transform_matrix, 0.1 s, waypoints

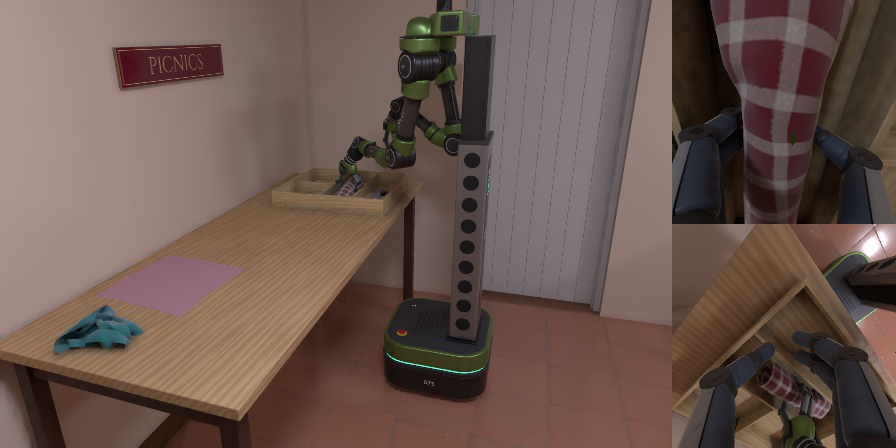R 326 -327 203, 0 0 -100, -79 61 0, 19, tips 0 -19 146, 12 17 147, -12 18 147. L 484 -108 34, 1 0 -100, 100 0 1, 45, tips 0 28 144, 12 -35 146, -12 -34 146. Base. Camera -312 2136 726, 34 -88 -34, -94 -35 -3
right matrix: -0.609 -0.793 -0.003 0.326 -0.793 0.609 0.001 -0.327 0.001 0.003 -1.000 0.203; gripper: 0.019; thumb: 0.000 -0.019 0.146; index: 0.012 0.017 0.147; middle: -0.012 0.018 0.147
left matrix: 0.003 1.000 0.005 0.484 1.000 -0.003 -0.003 -0.108 -0.003 0.005 -1.000 0.034; gripper: 0.045; thumb: 0.000 0.028 0.144; index: 0.012 -0.035 0.146; middle: -0.012 -0.034 0.146
base: 0.000 0.000 0.000

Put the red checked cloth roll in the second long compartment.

right matrix: -0.606 -0.796 -0.001 0.326 -0.796 0.606 0.000 -0.327 0.001 0.001 -1.000 0.203; gripper: 0.020
left matrix: -0.005 1.000 0.002 0.483 1.000 0.005 0.003 -0.107 0.003 0.002 -1.000 0.029; gripper: 0.030; thumb: 0.000 0.004 0.136; index: 0.012 -0.013 0.141; middle: -0.012 -0.014 0.141
